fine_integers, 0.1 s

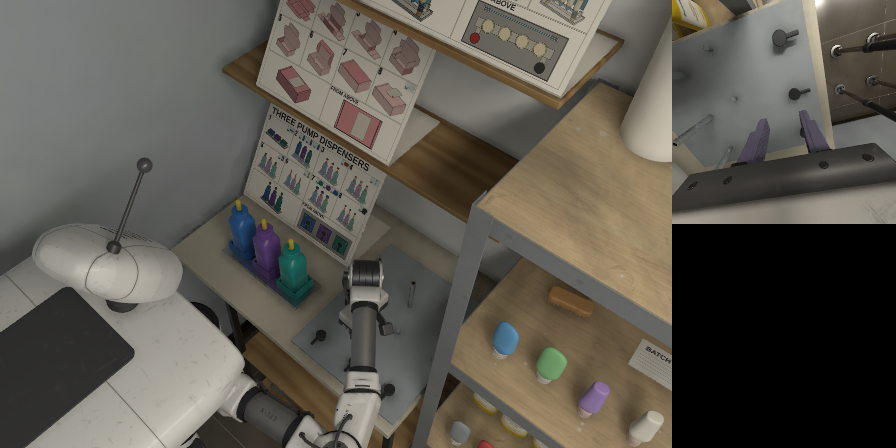R 574 -160 149, 0 1 -100, -100 6 0, 42. Base. Camera 5 -603 1423, 46 43 -78, 67 -74 -1
57426,-15991,14922,-21527,22785,40,4245,0,0,0

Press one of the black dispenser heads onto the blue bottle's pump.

56929,-18295,13869,-24487,19570,76,4245,0,2,0
